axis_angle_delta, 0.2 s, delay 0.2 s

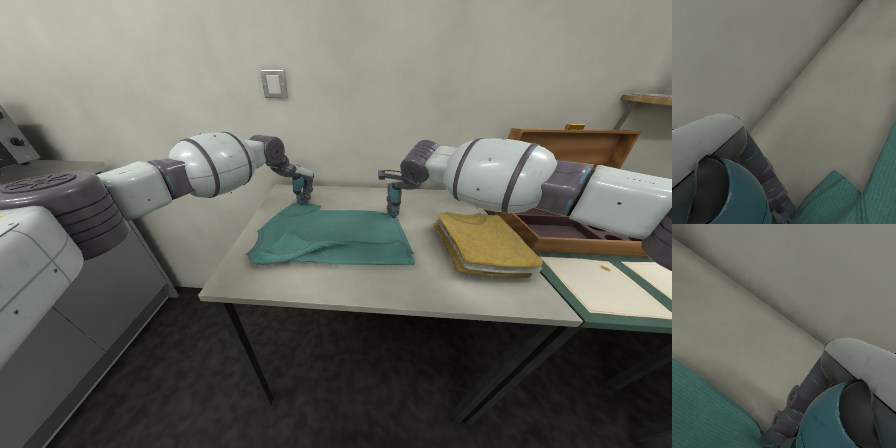R 958 -164 21, 0 0 -100, 100 2 0, 0, tips 20 48 154, 31 62 155, 6 63 154. L 1022 168 21, 1 -1 -100, -85 52 -1, 0, tips 19 -50 154, 25 -67 155, 5 -62 154. Base. Head 3 35. Camera 265 5 444, 82 4 -57, 5 -100 0

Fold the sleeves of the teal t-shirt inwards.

right position: -0.5 -0.1 0.9; thumb: 0.5 3.4 -1.5; index: -0.3 -2.3 -1.0; middle: 0.1 -0.9 -0.5
left position: -0.9 0.1 1.9; rotation: 0.00 0.17 0.98 3.1; thumb: 0.6 -3.4 -1.4; index: 0.4 2.3 -1.0; middle: 0.2 1.1 -0.6
